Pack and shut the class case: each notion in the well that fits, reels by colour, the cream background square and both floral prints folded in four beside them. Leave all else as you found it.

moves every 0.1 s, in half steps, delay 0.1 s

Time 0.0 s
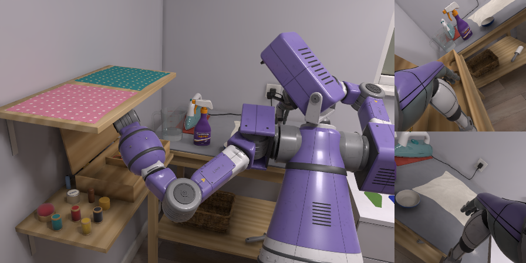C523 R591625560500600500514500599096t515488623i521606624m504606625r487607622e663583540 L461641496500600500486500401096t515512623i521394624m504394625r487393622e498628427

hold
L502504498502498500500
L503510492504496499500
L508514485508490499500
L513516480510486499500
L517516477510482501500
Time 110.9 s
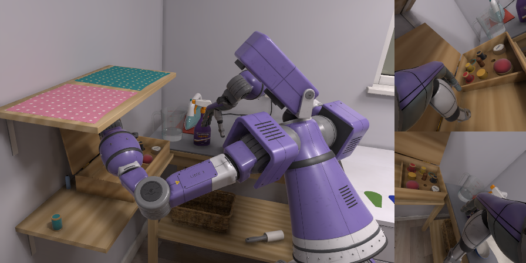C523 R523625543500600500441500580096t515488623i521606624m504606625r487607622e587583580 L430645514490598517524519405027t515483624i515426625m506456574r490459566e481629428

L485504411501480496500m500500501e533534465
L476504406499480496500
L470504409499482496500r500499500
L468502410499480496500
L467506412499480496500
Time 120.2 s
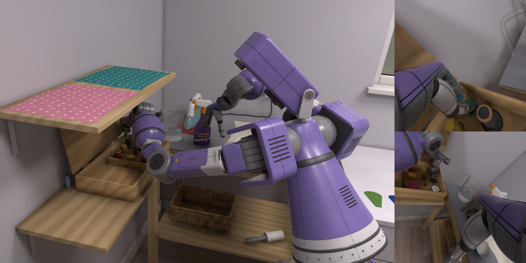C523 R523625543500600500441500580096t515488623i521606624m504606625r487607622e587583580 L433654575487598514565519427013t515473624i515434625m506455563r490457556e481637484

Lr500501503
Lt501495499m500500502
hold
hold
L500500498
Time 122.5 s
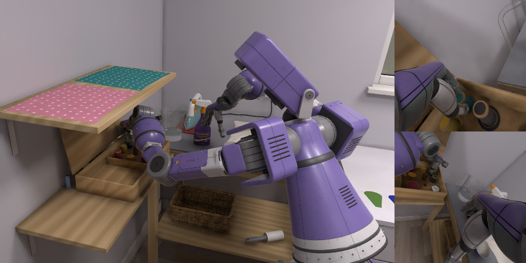C523 R523625543500600500441500580096t515488623i521606624m504606625r487607622e587583580 L433657574487598514565519427013t515473625i515433625m507456567r490458559e482639484

Lt500502500i500499500
Lt500502500i500498500
Lt500503500i500497500
Lm500500502r500501503
Lm500499503r500501504
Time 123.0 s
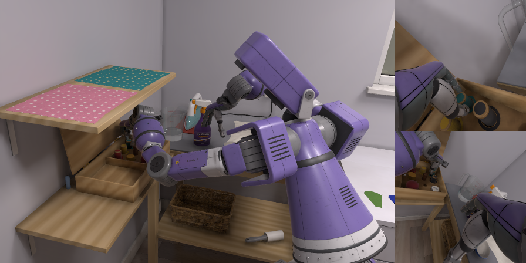C523 R523625543500600500441500580096t515488623i521606624m504606625r487607622e587583580 L433657574487598514565519427018t514476625i515430625m507456567r490458559e482639484

Lm500499504r500501505
Lm500500502
Lm500500502r500500503
Lt501500500m500500502
hold
Lm500500502
L500492500
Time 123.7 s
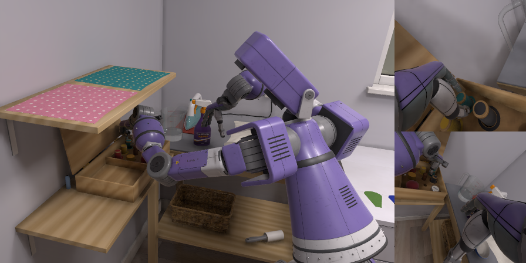C523 R523625543500600500441500580096t515488623i521606624m504606625r487607622e587583580 L433657574487598514565519427020t515477625i515429625m507455572r490459566e482639484

L500480500
L500470502m500501501
L502468500
L502468500
L500468498
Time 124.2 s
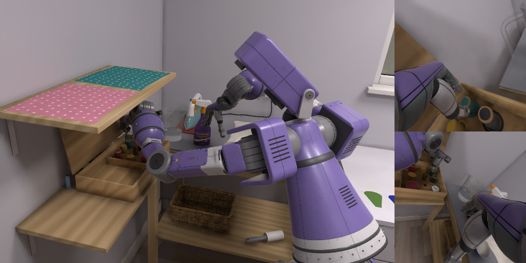C523 R523625543500600500441500580096t515488623i521606624m504606625r487607622e587583580 L434651574487598514565519427019t515477625i515429625m507456574r490459566e481636485

L500474500
L500486500
hold
hold
L504498487500498500500t500494500i500505500
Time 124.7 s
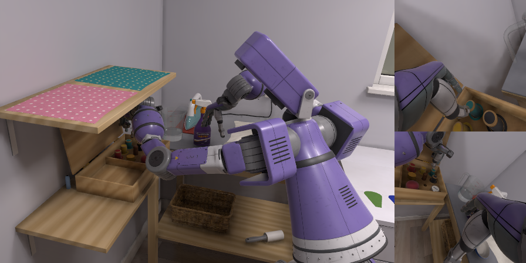C523 R523625543500600500441500580096t515488623i521606624m504606625r487607622e587583580 L434647574487598514565519427019t515477625i515429625m507457574r490459566e480634485

L508496473500496500500
L512496456502492500500i500505500e489510455
L512496442502490502500t500497499i500504499
L510496428502488502500t500493498i501508498m500500498r500500497
L506496416502486500500t500499500i500502500m499500500r500501500
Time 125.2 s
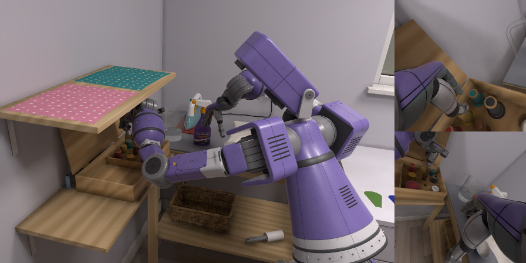C523 R523625543500600500441500580096t515488623i521606624m504606625r487607622e587583580 L436646564485598515569521431009t515471624i515435625m507457574r490459566e479636477

L501494411506484497500t500496499i500504499m500500499r500500499
L499496413507486495500t501494498i501506498m500500497r500500497
L497498410509486495500t500502501i500498501m500500501r500500501
L495500410509486495500
L491500408511486494500i499494502m500500502
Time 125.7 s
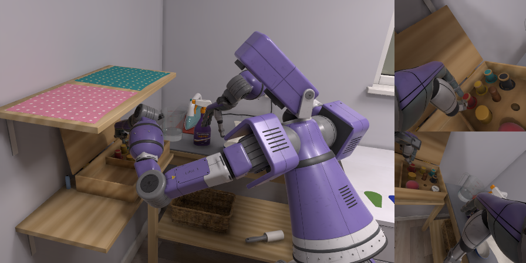C523 R523625543500600500441500580096t515488623i521606624m504606625r487607622e587583580 L436645541485597519579524443003t516466623i516440625m506457572r490460564e478639455

L489500409513486492500m500500501
L489500411515488492500
L489500411515488494500
L487498415515490494500
L483500416517490493500
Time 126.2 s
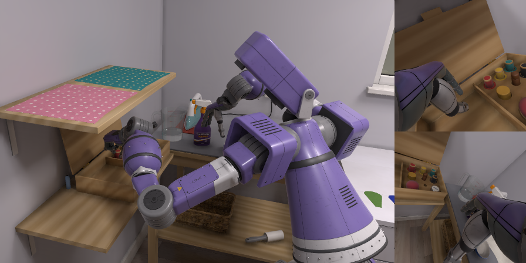C523 R523625543500600500441500580096t515488623i521606624m504606625r487607622e587583580 L433645517488594531586526456009t515470625i515436626m506457574r490460566e483635428

L475506413519490493500
L469512412521490493500
L465516412523490495500
L463516414525490494500
L462516423527492494500
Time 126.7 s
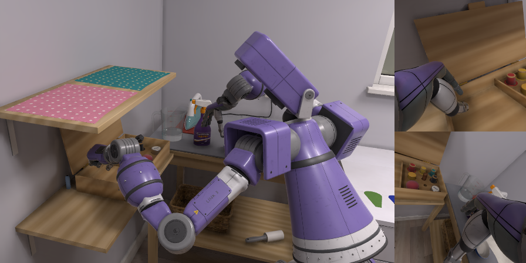C523 R523625543500600500441500580096t515488623i521606624m504606625r487607622e587583580 L426646495490587549591528469009t515470625i515436626m506457574r490460566e497647417

L460516431528492496500
L455520440530492496500
L453524452530492496500
L443528470530492498500
L435532485528492500500
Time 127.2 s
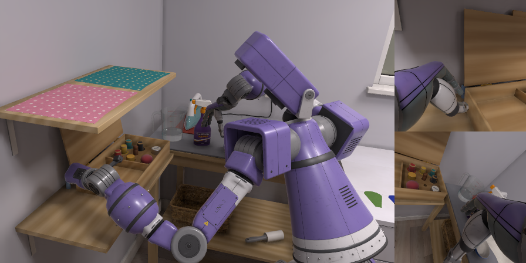C523 R523625543500600500441500580096t515488623i521606624m504606625r487607622e587583580 L414651480489571569594531483009t515470625i515436626m506457574r490460566e505656417

L429536496526492500500
L428536505520492499500
L442526519
L460516530
L476510532
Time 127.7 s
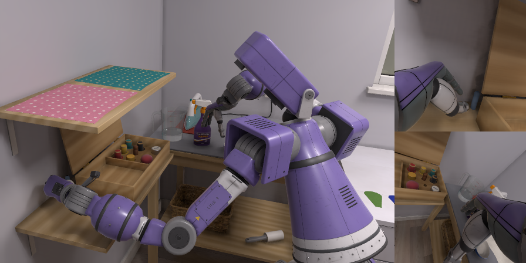C523 R523625543500600500441500580096t515488623i521606624m504606625r487607622e587583580 L397658482486558580595532493009t515470625i515436626m506457574r490460566e498657428

L489506524
L496502513
hold
hold
hold
L500500502
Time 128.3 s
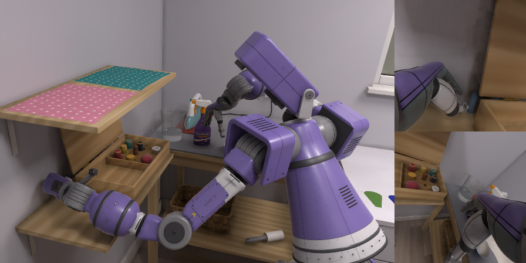C523 R523625543500600500441500580096t515488623i521606624m504606625r487607622e587583580 L395659486486559580594532493009t515470625i515436626m506457574r490460566e495656431

L499500506502500500500
L497500508
L497500508
L500500498
Lm499499502
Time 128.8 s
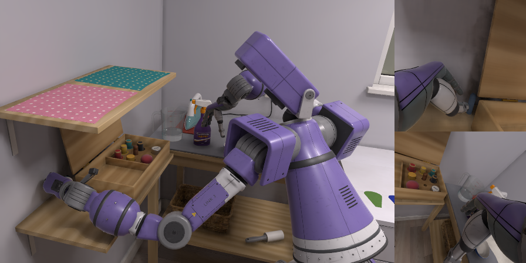C523 R523625543500600500441500580096t515488623i521606624m504606625r487607622e587583580 L395659487486558580594532494008t515470625i515436626m507457573r490460566e495657432

Lm499499502
Lm500499501
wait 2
Lm499502500r500500498
hold
Lr500500498
Lr500500498
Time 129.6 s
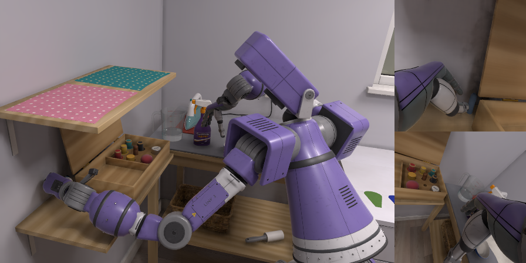C523 R523625543500600500441500580096t515488623i521606624m504606625r487607622e587583580 L395659487486558580594532494008t515470625i515436626m506458574r490460565e495657432

hold
Lr500501498
hold
Lr500501498
hold
Lr500501498
hold
Lr500501498
hold
L499500504
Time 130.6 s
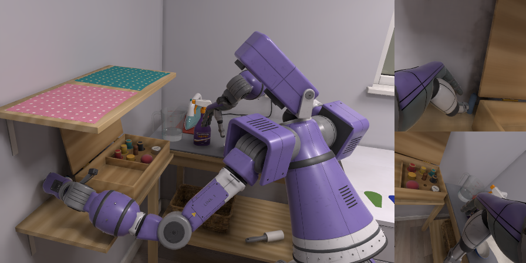C523 R523625543500600500441500580096t515488623i521606624m504606625r487607622e587583580 L395659487486558580594532493008t515470625i515436626m505459574r490462559e495657432

L499500506
L499500508
L499500510
L499500510
L500500498
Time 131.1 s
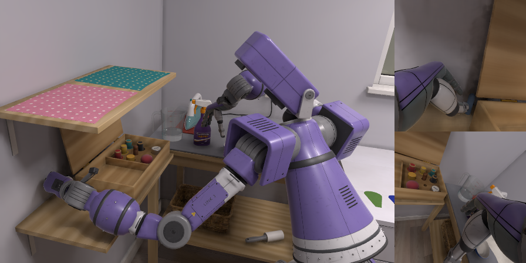C523 R523625543500600500441500580096t515488623i521606624m504606625r487607622e587583580 L395659488486558580594532494007t515470625i515436626m506459573r490462559e495657432

hold
hold
L498500500
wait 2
L500500502
L503500504
L503500504
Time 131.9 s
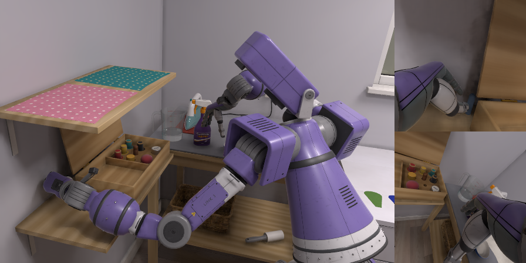C523 R523625543500600500441500580096t515488623i521606624m504606625r487607622e587583580 L394659488486558580594532494007t515470625i515436626m505459573r490462559e495657432

L503502504
L503502504
hold
hold
hold
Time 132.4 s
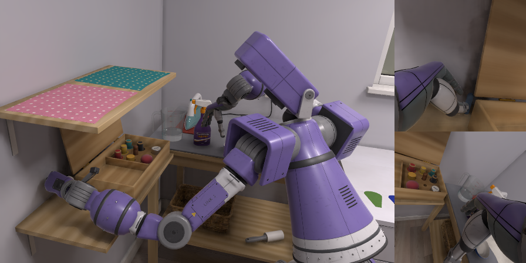C523 R523625543500600500441500580096t515488623i521606624m504606625r487607622e587583580 L395659489486558580594532493008t515470625i515436626m505459574r490462559e495657432

Lt500498500m500500497
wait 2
Lm500500497
hold
Lm500500497
Lm500500497
hold
Lm500500498
Lm500501498
hold
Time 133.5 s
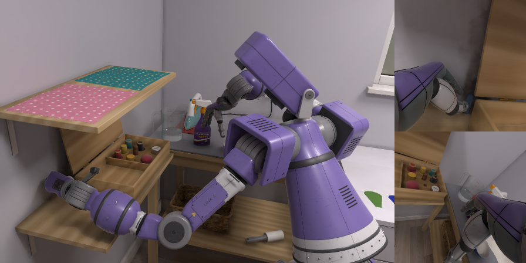C523 R523625543500600500441500580096t515488623i521606624m504606625r487607622e587583580 L395659489486558580594532493006t515469625i515436626m506459566r490462559e495657432

Lm500501498
hold
L500500502
L499500504
L497500507
L497500507
L499500506
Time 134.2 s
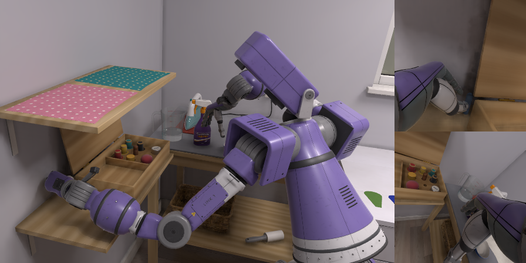C523 R523625543500600500441500580096t515488623i521606624m504606625r487607622e587583580 L395659490486558580594532493005t515469625i515436626m506460564r490462559e495657433

L499500508
hold
hold
L500500500
Li500499500
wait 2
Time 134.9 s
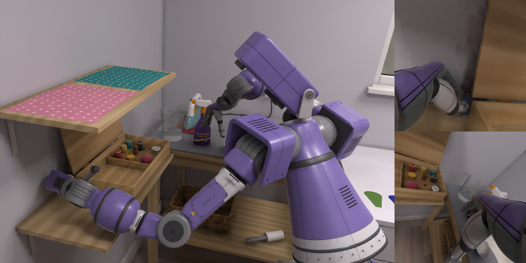C523 R523625543500600500441500580096t515488623i521606624m504606625r487607622e587583580 L395659491486558580594532494005t515469625i516438625m506460564r490462559e495657433

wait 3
L500502502500498500500
L501502504500494500500
L501502506500492500500
L501502508500492500500
L501502508
L501500508
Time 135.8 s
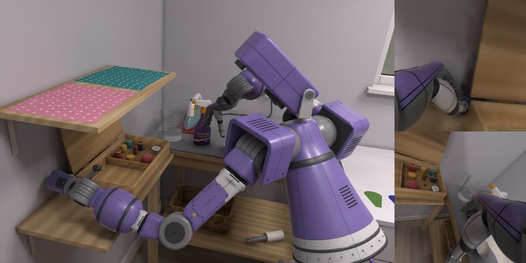C523 R523625543500600500441500580096t515488623i521606624m504606625r487607622e587583580 L395659492482558579595532498005t515469625i516438625m506460564r490462559e496658433

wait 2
Lt501500499
Lt501501499
L498500502
L499500504t500503500
Lt500503501
L501500506
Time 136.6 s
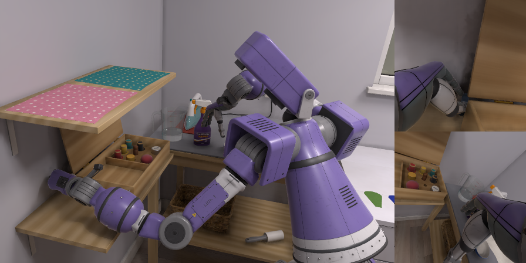C523 R523625543500600500441500580096t515488623i521606624m504606625r487607622e587583580 L395659493481558579595532499004t515468623i516438625m506460564r490462559e496659434

Lt501500501
Lt502499501
hold
Lt503499501
hold
Lt501497500i500500501m500497508r500498507
L501502504t501494500i500503501m500496511
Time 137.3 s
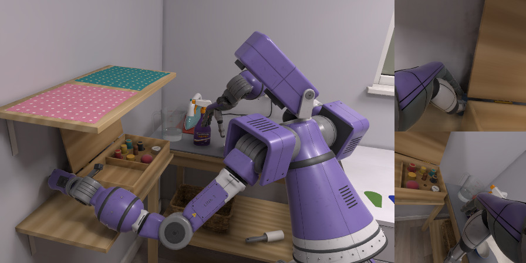C523 R523625543500600500441500580096t515488623i521606624m504606625r487607622e587583580 L395659493481558579595532499002t514466625i516438625m506460564r490462559e496659434

L501502506t501494499i500504500r500498506
Lt500494500i500507500
L498500502t500495500i501507500
Li501506500
Lt500497499
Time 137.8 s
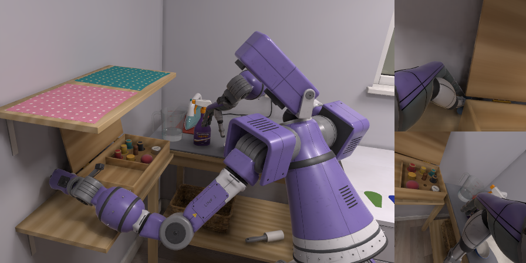C523 R523625543500600500441500580096t515488623i521606624m504606625r487607622e587583580 L396660493481558579595532499000t515459625i516445626m506458573r490460566e496659434

Lt501493497i501508497m500499500r500500499
Lt501491497i501509497m500500498r500500497
Lm500500497
Lm500500497r500500497
Lm500500497r500500497
